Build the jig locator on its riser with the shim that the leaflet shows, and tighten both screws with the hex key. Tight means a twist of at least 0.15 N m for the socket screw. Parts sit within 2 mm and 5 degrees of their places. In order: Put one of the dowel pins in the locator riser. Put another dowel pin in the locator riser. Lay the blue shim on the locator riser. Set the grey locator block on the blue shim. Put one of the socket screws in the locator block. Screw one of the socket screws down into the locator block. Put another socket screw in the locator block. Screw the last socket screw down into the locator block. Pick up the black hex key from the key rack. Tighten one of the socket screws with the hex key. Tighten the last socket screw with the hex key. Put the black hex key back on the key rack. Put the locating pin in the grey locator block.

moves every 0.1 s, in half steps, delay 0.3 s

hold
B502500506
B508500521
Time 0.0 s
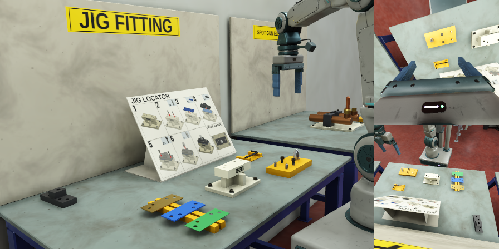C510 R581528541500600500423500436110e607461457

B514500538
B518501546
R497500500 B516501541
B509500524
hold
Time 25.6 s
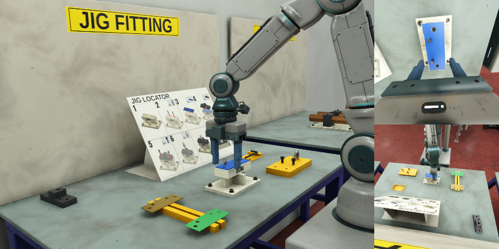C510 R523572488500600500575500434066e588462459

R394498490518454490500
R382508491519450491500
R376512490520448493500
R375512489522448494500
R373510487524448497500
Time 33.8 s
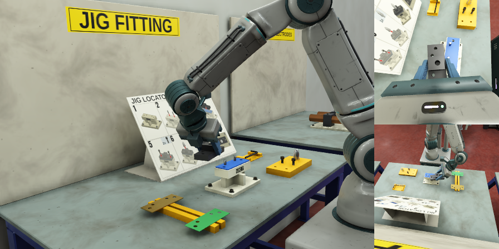C510 R518562493535574557585501447044e570467454

R514512504
hold
hold
hold
hold
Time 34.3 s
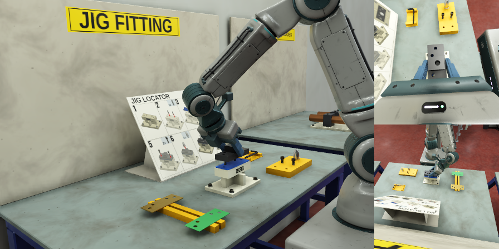C510 R530565496544575550575501434044e572466455

R499500499
R499504499500500497500
R499506499
R500506500
R501506499
R500508500
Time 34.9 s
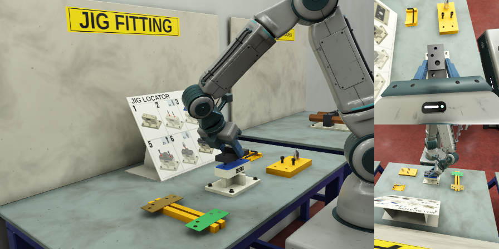C510 R530567496545574550575500434044e571467455

R500508500
R500506500
R500506500
R500506500
R500506500
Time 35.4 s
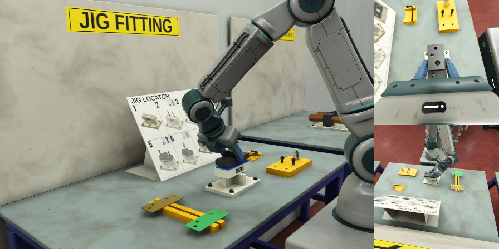C510 R530569496545574550575500434044e569467456

R500506500
hold
R500498500500500500500
hold
hold
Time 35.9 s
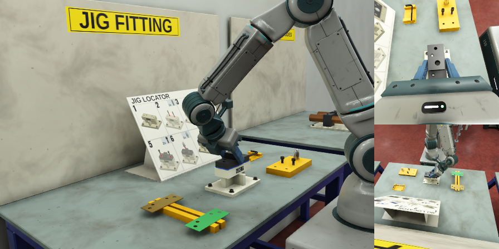C510 R530570496544574550575501434044e568467456

hold
hold
hold
R500496500
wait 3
R500500500500500500511
hold
R500500500
R500484500
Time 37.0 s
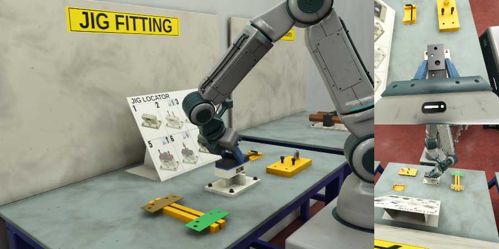C510 R530570496544574550575500434046e568467456

R501462501
R509446508497496503500
R520442520491492505500
R543464536484484512500
R562496554475474517500
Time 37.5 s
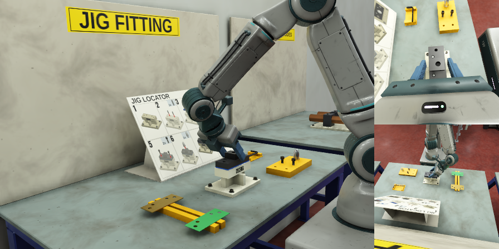C510 R530565496544575550575500434055e574465455

R577518565469470520500
R581526570466468519500
R580526568468466518500
R581526567466466517500
R581526564465468512500
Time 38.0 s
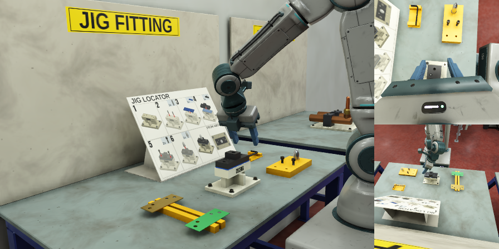C510 R545561509524589540587499451055e597460451

R581524564465468509500
R576528561467468508500
R568536552470472505500
R548540535479480503500
R524538518490488501500
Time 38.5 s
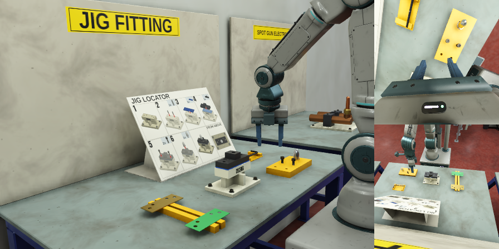C510 R567568527503599513598499478055e599460457

R508526506
hold
R501502499500500500500
hold
R500500500500500500471
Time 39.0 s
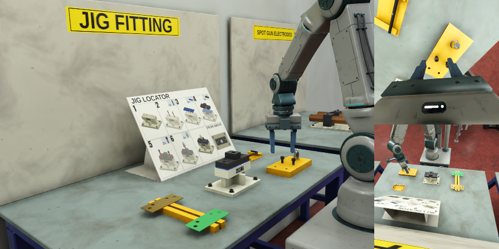C510 R576577533500600500600500491055e593463467

R499506501
R500516500
R500520500
R500518500
R500512500
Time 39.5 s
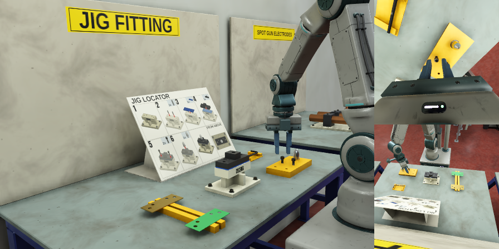C510 R576578533500600500600500491026e593463468

hold
hold
R500500500500500500474
hold
hold
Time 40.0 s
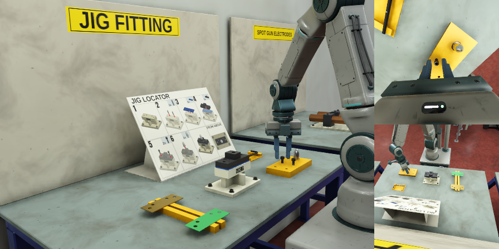C510 R576582533500600500600500491026e592463470

hold
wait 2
R500486500
R500470500
R500452500
R496442498500498500500
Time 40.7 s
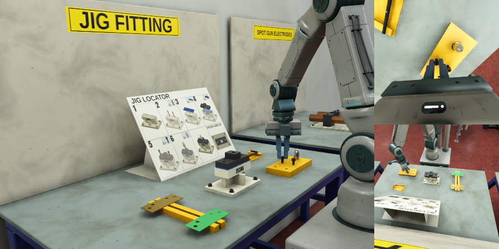C510 R576582533500600500600500491012e592463469

R487438488500490500500
R470440473500480500500
R446452454500462500500
R424466436499448499500
R415472426499442499500
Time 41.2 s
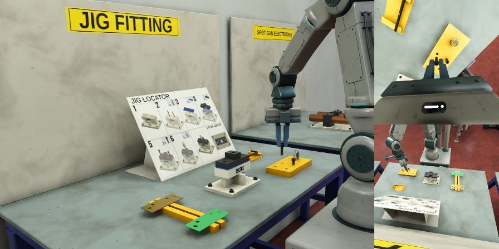C510 R574567532500600501600500496012e598461460

R414472424499440501500
R420472429499442501500
R424474433499448501500
R442480450499460501500
R468488473499478501500e504500502
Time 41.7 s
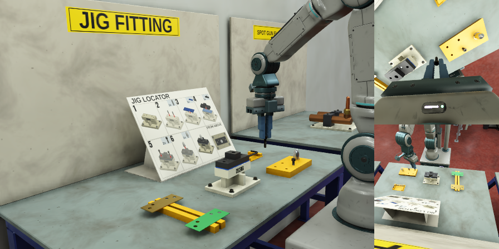C510 R553558514500600501590499544012e602459451

R484496488499490501500e505500509
R487496488500490500500e507500510
R487496488500490500500e505500509
R487496488500490500500e504502507
R488496489500492500500e504502507
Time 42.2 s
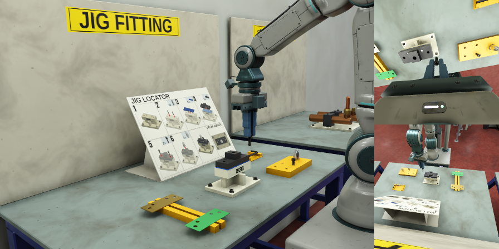C510 R542554505500600500576500565012e603459451

R488496489500492500500e504500507
R488496489500492500500e502500509
R486496491500492500500e502500509
R486496491500492500500e502502509
R488496489500492500500e504502507
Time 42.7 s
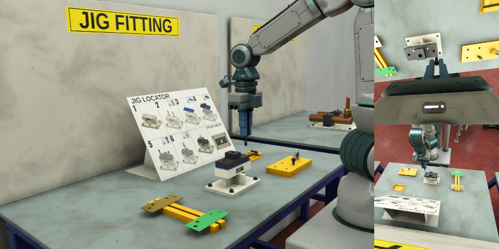C510 R539553501500600500570500572012e604460453

R491496490500492500500e504500507
R489496491499490501500e501500507
R487496488499490501500e501500510
R476494479500484500500e502502517
R466492471500476500500e500504527
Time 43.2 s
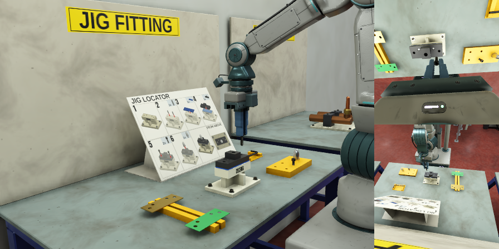C510 R536552499500600500564500577012e604460455

R461492465500472500500e497506532
R461492465500472500500e495506534
R462508467500474500500e490508549
R464534468500476500500e486516574
R473546476499482501500e486522580
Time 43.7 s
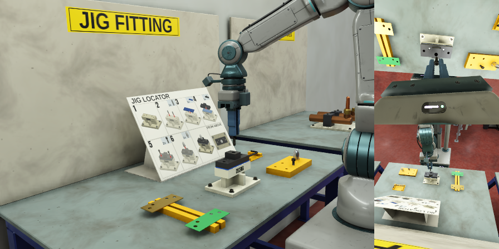C510 R528550492500600500548500588012e604461462

R487542488499490501500e491522565
R496526496e496514541
Re499506517
hold
R500500500
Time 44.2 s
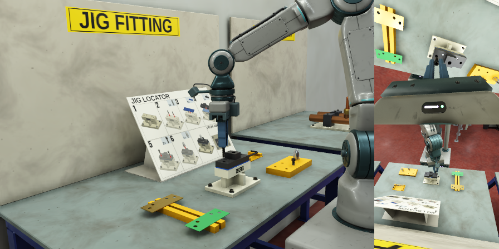C510 R521559486500600500533500594012e601465479

hold
R500502500
R501506499e501506513
R503510500e503508521
R501510501e502510523
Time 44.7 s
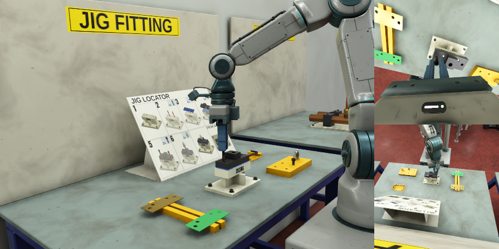C510 R521560486500600500534500594012e601465479

R500510500e500510521
R501512499e499510523
R501512499e499510523
R500510500e499510523
R499510501e499510520
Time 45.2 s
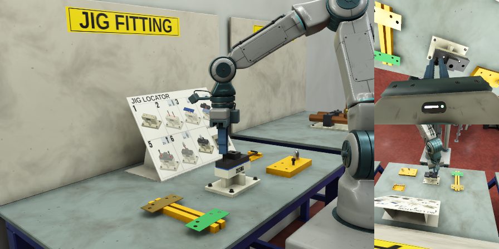C510 R521562486500600500533500594012e602468485

R500510500e499512520
R500510500e500512521
R500510500e497512521
R500510500e496508517
R501510499e495506510
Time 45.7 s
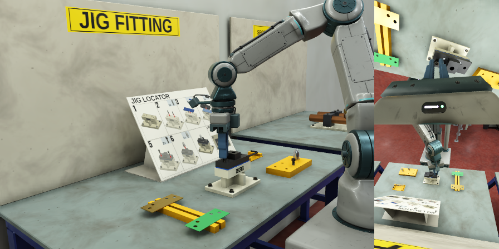C510 R521565486500600500534500594012e602471491

R500508500
R500500500
hold
hold
hold
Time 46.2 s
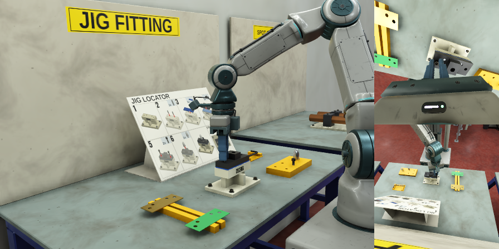C510 R521567486500600500534500594012e602472493

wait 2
R500500500500524500500
R500500500501554499500
R500500500501582499500e486472443
R500500500501602499500
R500500500501610499500e481472431
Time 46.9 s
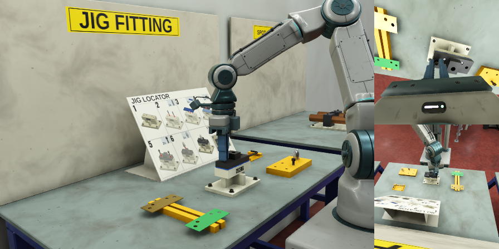C510 R521567486500600500551500586012e601470490

R500500500501610499500
R500500500501610499500e482484447
R500500500501612499500
R500500500501612499500
R500500500500612500500
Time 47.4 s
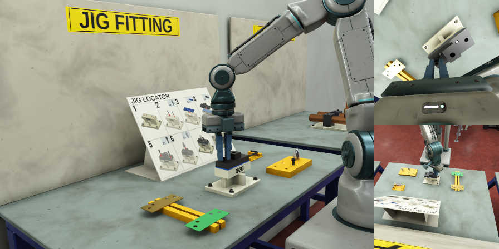C510 R521567486500600500600500504012e596464473

R500500500500612500500
R499500501500612500500e497500500
R499500501500612500500e501502510
R499500501500612500500
R499500501501612499500e497500500
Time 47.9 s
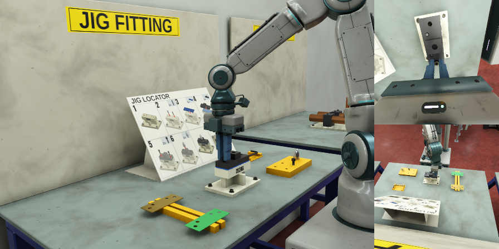C510 R521567486500600500554500416012e594462468

R499500501501612499500e500502506
R499500501500612500500
R499500501500612500500e500500500
R499500501500612500500e501500504
R499500501500612500500e503502506
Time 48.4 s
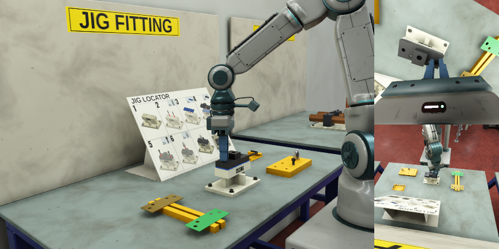C510 R521567486500600500454500411012e594462468

R500500503501612499500
R500500503501612499500e500500500
R500500503503612500500e503500503
R500500503503612500500
R500500503501612499500e499500499
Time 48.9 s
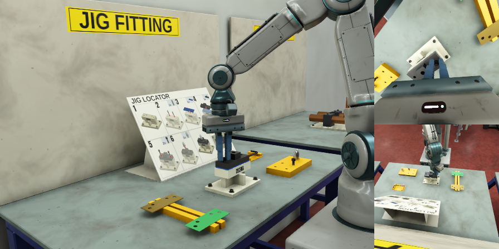C510 R521567486500600499401500485012e594463468

R500500503501612499500e501500501
R500500503500612500500
R500500503500612500500
R500500503501612499500
R501502501501606499500e490496477
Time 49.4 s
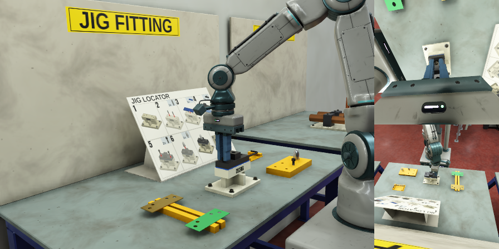C510 R521567486500600500437500578012e594463468

R501502501501578499500e485494465
R503500503501542499500e486496464
R503500503500518500500
hold
hold
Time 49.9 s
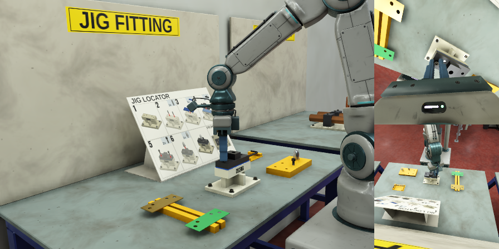C510 R521567486500600500520500598012e591461461

hold
hold
R500500500
hold
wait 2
R501500501500474500510
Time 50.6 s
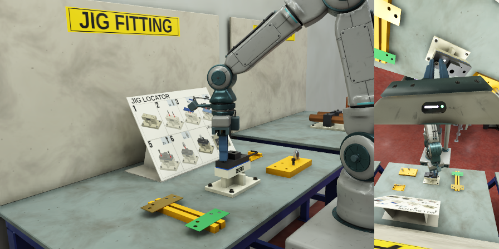C510 R521567486500600500523500597011e591461460

R503500503500446500500e509502519
R503500503500418500500e515504538
R501500501499400501500e520508552
R499500499499390501500
R500500500500388500500
R500500500500388500500
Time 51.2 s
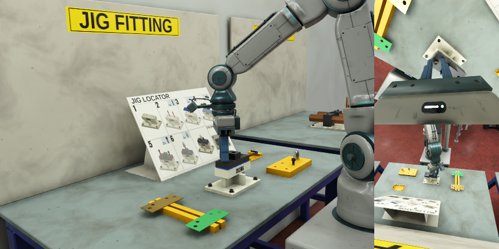C510 R522567486500600500477500597021e594462467

R500500500499388501500
R500500500499388501500
R501500499500388500500
R500500500500388500500
R500500500499388501500e515530565
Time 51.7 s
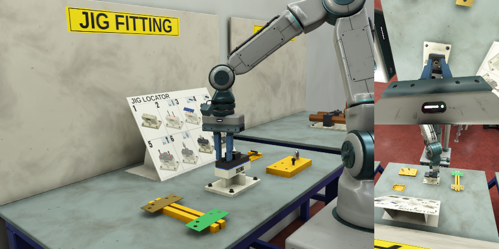C510 R521567486500600499405500530021e598466480

R500500500499388501500
R501500499500390500500
R500502500500390500500
R500502500500388500500e503556575
R499500499500388500500
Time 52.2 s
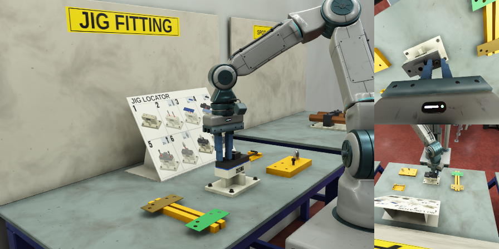C510 R522567486500600500427500432021e602475497

R500500500500388500500
R499500499500388500500e495562561
R500500500500388500500
R500500500500388500500e491564553
R500500500500388500500
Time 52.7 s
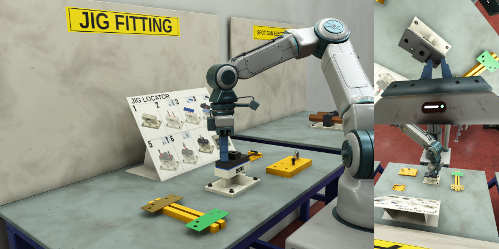C510 R522567486500600500521500402021e602490516

R500502500499388501500e485564543
R499500499499388501500
R500500500500390500500e481562533
R500500500500390500500
R500500500500388500500e491528514
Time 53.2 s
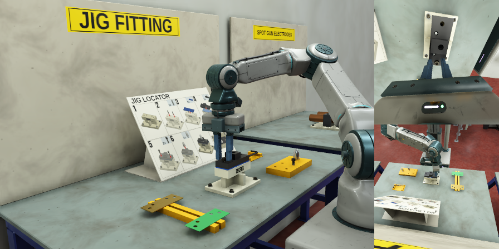C510 R521567486500600500592500460021e600504526

R500500500501388501500e501496499
R500500497501388501500e500498500
R500500500500390500500e500504503
R500500500499396501500e503494497
R500500500499408501500e501500499
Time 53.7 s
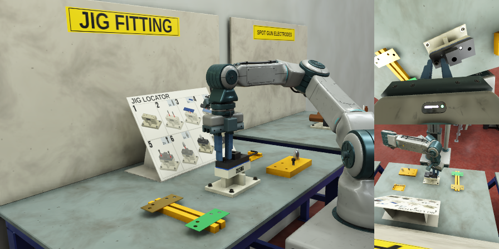C510 R521567486500600500581500558021e597513531

R500500500500444500500
R500500500500480500500
hold
hold
R499500501500526500479
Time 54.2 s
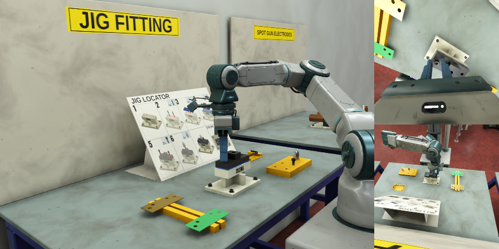C510 R521567486500600500510500600021e597514532

R500500500500556500500
R500500500500582500500e513456478
R500500500499600499500
R500500500500610497500e516438464
R501500499501612499500
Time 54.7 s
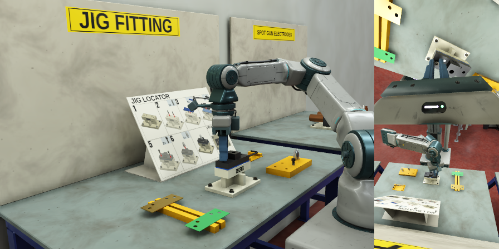C510 R521567486499600500536500593012e599509529

R501500499501612499500e512438454
R501500499501612499500
R500500500500612497500
R500500500500612497500e503440444
R500500500501612499500
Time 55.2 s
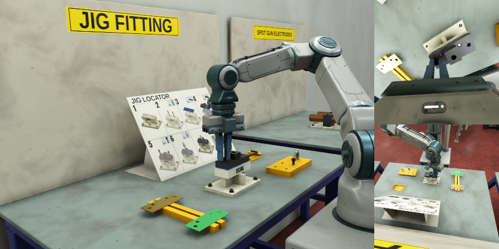C510 R521567486499600500598501518012e603492517

R500500500501612499500
R500500500501612499500
R500500500501612499500
R500500500501612499500e490458431
R501500501501612499500
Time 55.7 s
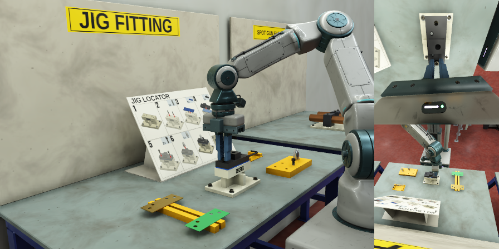C510 R522567486500600500565500424012e602476499

R500500503500612500500
R500500503501612499500
R500500503501610499500
R500500503501610499500
R500500503501612499500
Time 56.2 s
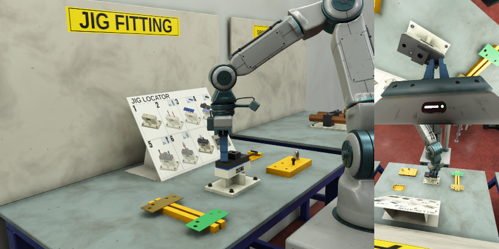C510 R522567486500600500467500406012e598466481

R500500503501612499500
R500500503501612499500
R501500504501612499500
R501500504501612499500e497498494
R501500504501610499500
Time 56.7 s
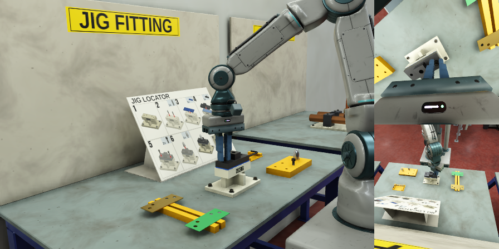C510 R521567486500600499402500481012e595463470

R501500504500610497500e499500501
R503500503500612497500e503502506
R503500503500612497500
R503500503501606499500
R503500503501574499500
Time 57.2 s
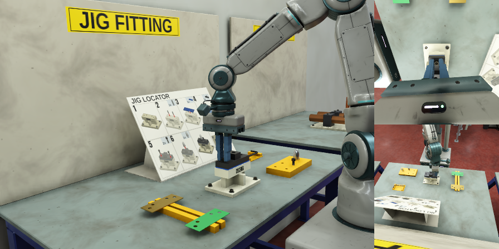C510 R521567486500600499434500575012e595463468

R503500503500540497500
R503500503500522497500
R503500503501518499500
R503500503501518499500e496498490
R503500503501518499500
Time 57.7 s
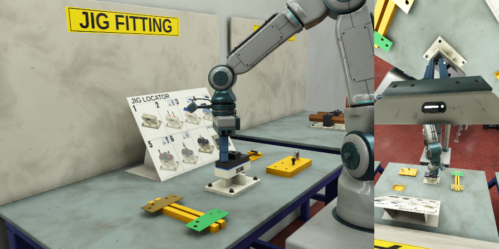C510 R521567486499600499495501600012e594462466

R503500503501518499500e495498488
R503502503500520497500e488498481
R503502503500518497500e485496468
R503500503501512499500
hold
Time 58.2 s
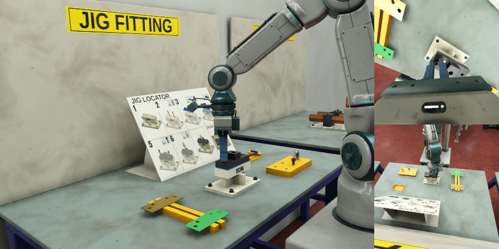C510 R521567486499600499516501599012e592462463

hold
R500500500500500500500
hold
hold
hold
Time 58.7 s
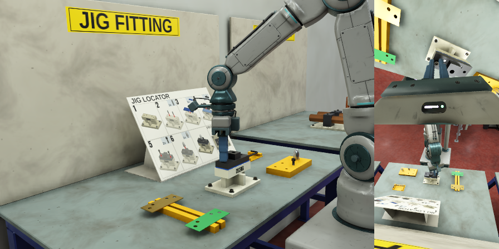C510 R521567486499600499524501597012e591461460

R501500501500494500510
R501500501500472500500
R501500501500446500500e507502520
R501502501500418500500e515506538
R503500503500398500500e518508551
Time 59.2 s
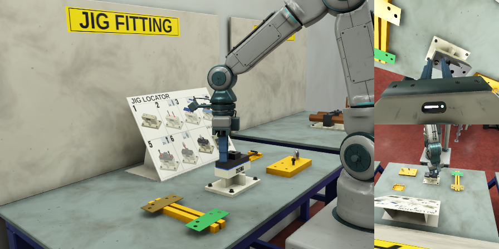C510 R521567486499600499521501598022e591461460

R501500499500390500500
R499500499499390501500
R499500499499388501500
R500500500500388500500
R500500500500388500500
